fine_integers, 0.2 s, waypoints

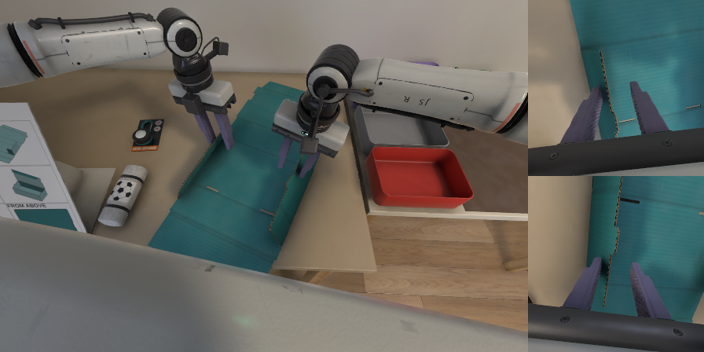R 461 14 77, 4 13 -99, 22 97 13, 44. L 503 204 77, -3 -13 -99, -22 -97 13, 44. Base. Head 12 58. Camera 138 14 543, 52 11 -85, 21 -98 0
46055,1386,7743,3514,30931,2070,4427,50313,20439,7691,29912,-3425,-239,4407,0,0,0,2079,10120

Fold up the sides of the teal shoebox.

46051,1725,7576,3571,30966,2127,4385,50133,19951,7565,29889,-3369,-268,4365,68,-11,-3,2153,10094
